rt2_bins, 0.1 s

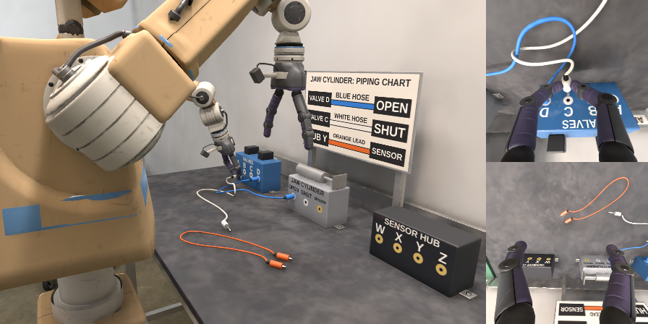R 404 -68 290, 0 0 -100, 0 100 0, 126, tips 0 -74 146, 0 74 147. L 541 422 61, 38 0 -93, 0 100 0, 9, tips 0 13 146, 0 -13 147. Base. Camera -28 -675 426, 46 85 -25, 88 -48 1

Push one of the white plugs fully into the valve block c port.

0 128 128 128 128 128 128 0 128 128 128 128 128 128 128 128 127 128 128 128 255 128 128 128 128 128 128 128 128 128
